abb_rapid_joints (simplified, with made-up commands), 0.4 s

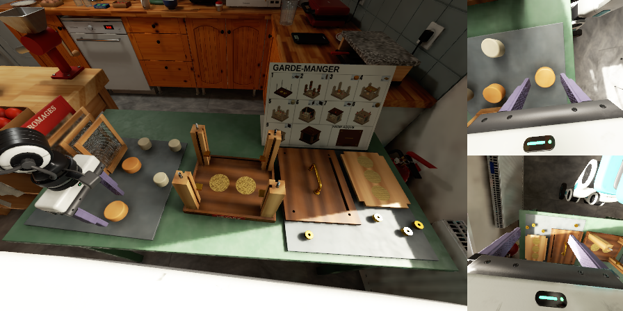R joints 36 107 -4 123 121 -109 32, 260 -404 339, 0 0 -100, 0 100 0, 128. L joints 92 91 -112 130 -103 75 -50, 292 379 56, 0 0 -100, -100 0 0, 81. Torso joints 402. Base. Head 6 53. Camera 144 8 543, 60 6 -80, 10 -99 0
T_ROB_R: MoveAbsJ [36.5,106.5,-3.7,122.8,121.1,-109.4,32.3], v10, fine, tool0;
T_ROB_R: g_MoveTo 128.0;
T_ROB_L: MoveAbsJ [92.1,91.4,-112.4,130.0,-103.3,74.7,-49.7], v10, fine, tool0;
T_ROB_L: g_MoveTo 80.6;
Set_torso [401.7];
Set_base [0.0,0.0,0.0];
Set_head [5.7,52.7];

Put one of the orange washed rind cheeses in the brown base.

T_ROB_L: MoveAbsJ [88.1,89.5,-114.9,128.2,-107.7,69.0,-48.3], v80, fine, tool0;
T_ROB_L: g_MoveTo 81.6;
